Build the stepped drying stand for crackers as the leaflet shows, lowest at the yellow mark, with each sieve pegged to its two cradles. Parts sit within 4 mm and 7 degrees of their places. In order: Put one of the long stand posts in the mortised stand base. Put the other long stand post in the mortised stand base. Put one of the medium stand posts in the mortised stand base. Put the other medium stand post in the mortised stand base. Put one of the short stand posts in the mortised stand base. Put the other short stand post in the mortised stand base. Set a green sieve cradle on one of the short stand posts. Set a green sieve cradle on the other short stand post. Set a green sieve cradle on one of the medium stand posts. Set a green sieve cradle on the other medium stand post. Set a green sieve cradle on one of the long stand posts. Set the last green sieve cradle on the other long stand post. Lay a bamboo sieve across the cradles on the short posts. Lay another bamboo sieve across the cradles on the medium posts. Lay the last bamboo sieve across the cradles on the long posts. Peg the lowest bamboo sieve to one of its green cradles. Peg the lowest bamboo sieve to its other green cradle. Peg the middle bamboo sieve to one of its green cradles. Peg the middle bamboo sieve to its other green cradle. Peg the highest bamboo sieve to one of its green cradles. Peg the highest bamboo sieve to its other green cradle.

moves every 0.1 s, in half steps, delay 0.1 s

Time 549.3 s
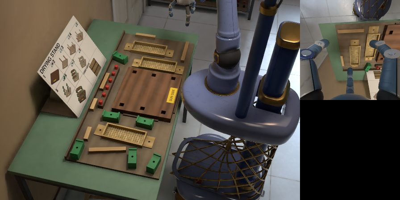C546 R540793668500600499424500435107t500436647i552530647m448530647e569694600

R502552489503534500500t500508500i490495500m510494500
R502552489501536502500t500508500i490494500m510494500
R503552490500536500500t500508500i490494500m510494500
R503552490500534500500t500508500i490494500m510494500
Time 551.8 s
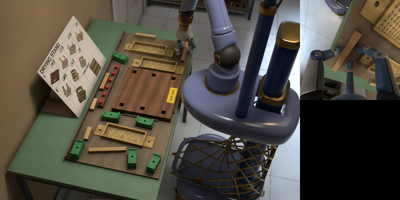C546 R542841660500600500403500524044t500470646i526515647m474515647e555707621

R500518500t500511500i489494500m511494500
R500510500t500512500i489494500m511494500
Rt500509500i490494499m510494499
Rt500505497i494495496m505496496
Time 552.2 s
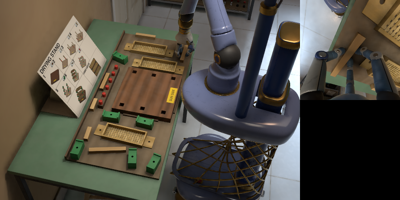C546 R542845660500600500403500524026t500478647i517511647m483511647e554710623

Rt500511493i489491491m510491491
Rt500517490i486487488m514488488
Ri490489492m511490492
Rt500519491i494489495m507489495
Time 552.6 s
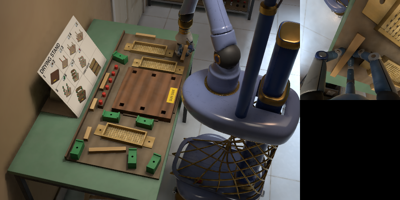C546 R542845660500600500403500524015t500478646i508509643m491509643e554710623

Rt500518492i496488496m504488496
Ri497487496
Rm503487496
R500496500498500501500
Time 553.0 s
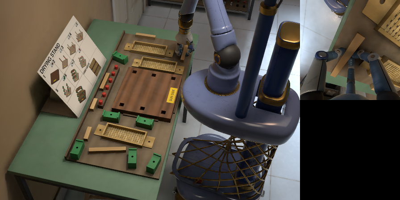C546 R542845660500600500403500524013t500478647i507508643m493508642e554710623

R499474498t500519491i498487496m501487496
R495450493493500500500
R478438472482500503500i499486497m500486497
R458438454472498505500
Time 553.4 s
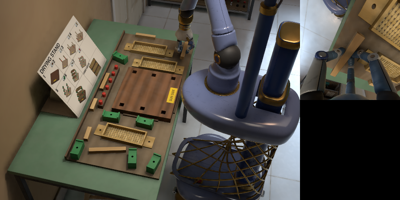C546 R541838658499600496403500524013t500478647i507508643m493508643e556707620

R444450439465498505500i500486497m500486497
R437462429463498507500
R435472426463498507500t500520490i502486496m499486496
R432476425461498508500
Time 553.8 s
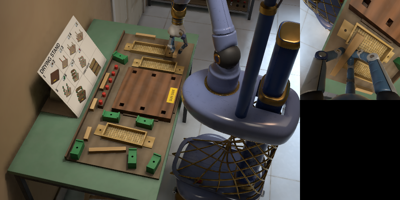C546 R528827644495596472403501523013t500477647i507507644m492507644e557704616

R431480424461498508500
R433480423463500509500
R433480423463500509500
R434480424463498507500
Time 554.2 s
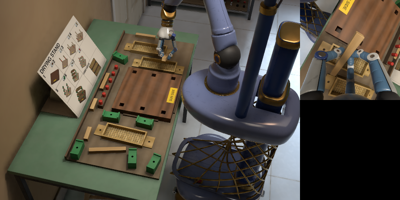C546 R513823626490584447402502522013t500477647i508507643m492507643e554706619

R434480424463498507500
R433480423463500509500t500522489i502487497m498487497
R433480423463500509500
R433480423463500509500
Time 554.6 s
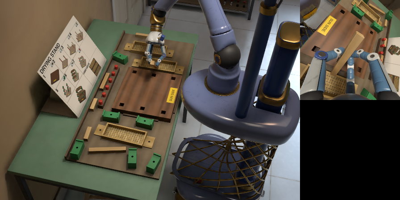C546 R498818609487567427402503520013t500477647i508507643m492507643e549712623

R431480424463500509500
R433482423463500509500
R433482423464500508500
R433482423464500508500
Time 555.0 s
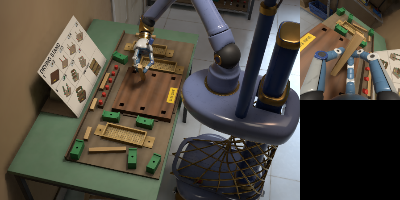C546 R483813592484544412402502519013t500477647i508507643m492507643e542720628

R433484420463502509500
R433490423463502509500
R439502431466502507500
R448514441472502505500
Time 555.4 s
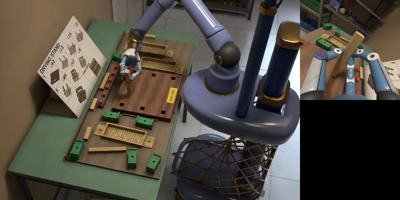C546 R469809575483518403402501518013t500477647i508507643m492507643e532732631

R467524460479502505500
R482530478485502503500
R491520491
hold
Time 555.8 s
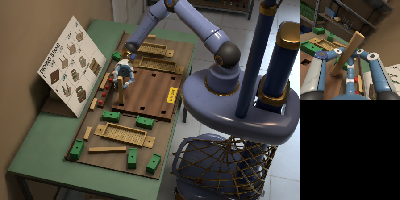C546 R462814567482504402402501518013t500477647i508507643m492507643e525747633

hold
hold
hold
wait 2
R502502499500502500500
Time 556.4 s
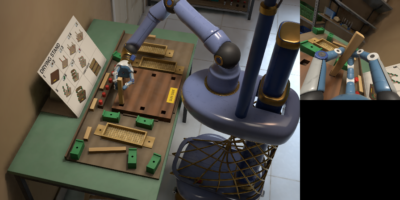C546 R462814567482504402402501518013t500477647i508507643m492507643e524748633

R500506497500506500500
R500508497500506500500
R502510499498504501500
R500510500
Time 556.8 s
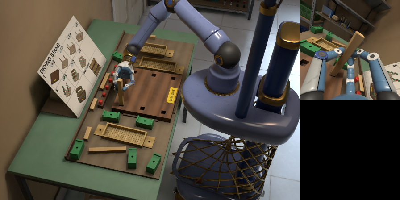C546 R462816567478504402402501522013t500477647i508507643m492507643e525748634

R500510500
R500510500
R500510500
R500510500
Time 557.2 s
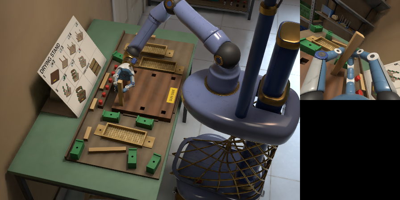C546 R462818567478503403402500522013t500477647i508507643m492507643e524751635

R500510500
R500510500
R500510500
R500510500
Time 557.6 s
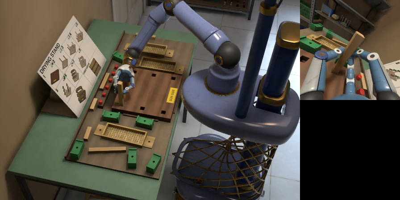C546 R462821567478503403402500522013t500477647i508507643m492507643e524752635

R500510500
R500508500
hold
hold
